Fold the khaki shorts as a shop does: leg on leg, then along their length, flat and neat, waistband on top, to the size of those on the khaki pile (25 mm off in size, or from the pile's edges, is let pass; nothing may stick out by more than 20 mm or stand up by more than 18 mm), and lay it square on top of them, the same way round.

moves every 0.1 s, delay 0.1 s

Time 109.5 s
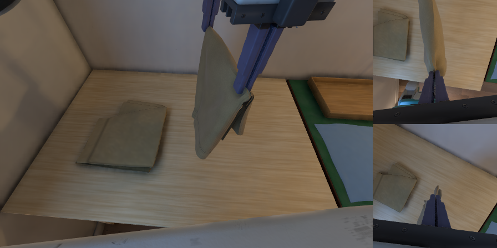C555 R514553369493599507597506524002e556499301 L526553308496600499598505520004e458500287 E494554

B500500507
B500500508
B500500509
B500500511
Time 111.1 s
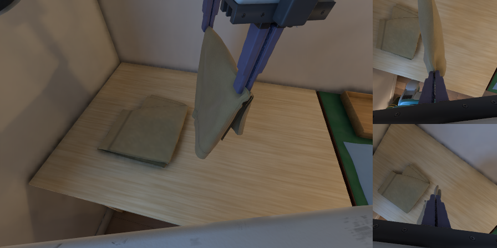C555 R514554369493599507597505524002e557500301 L526553308496600499598505520004e458500287 E494554

B500500517
B500500516
B500500516
B500500515
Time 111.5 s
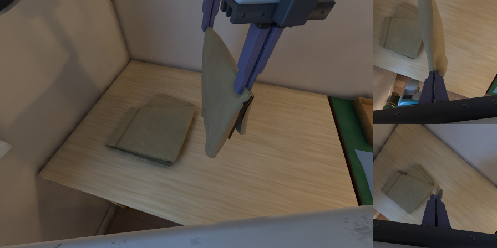C555 R514553369493599507597505524002e557500301 L526553308496600499598505520004e458500287 E494554

B500500514
B500500514
B500500513
B500500512
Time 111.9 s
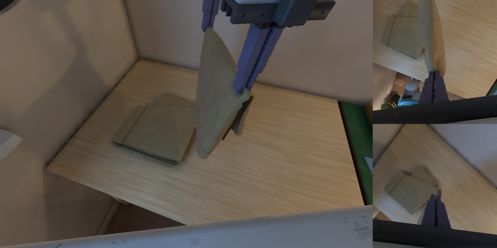C555 R514553369493599507597505524002e557500301 L526553308496600499598505520004e458500287 E494554

B500500510
B500500509
B500500508
B500500507
